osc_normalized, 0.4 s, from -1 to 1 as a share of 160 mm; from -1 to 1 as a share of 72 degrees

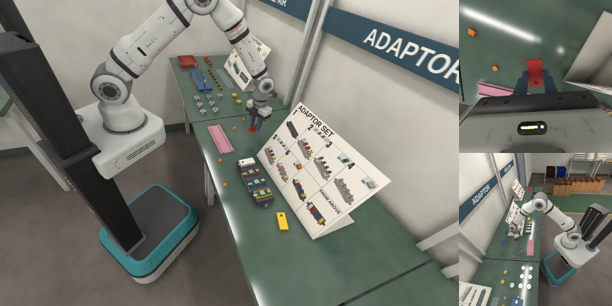R 476 -366 886, 1 0 -100, -17 -99 0, 29. Base. Camera -263 -694 1480, 61 37 -70, 58 -81 7

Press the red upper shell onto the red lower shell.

[-0.616, -0.272, 0.017, 0.001, 0.001, -0.160, 1.00, 0.000, 0.000, 0.000]
